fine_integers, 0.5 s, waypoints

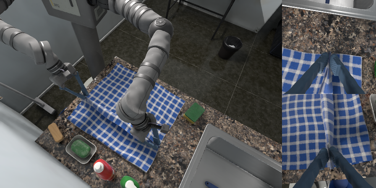R 486 302 84, 8 52 -85, 99 -15 0, 3. L 575 691 80, 11 48 -87, 97 -23 0, 3. Camera 744 660 774, -46 -14 -87, -36 93 4
48553,30152,8364,-20681,-17751,-5830,262,57534,69142,7989,-21675,-17237,-5651,329

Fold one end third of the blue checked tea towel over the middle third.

46485,30588,2591,-20691,-17952,-5577,573,55747,69355,2553,-21914,-17426,-5259,528
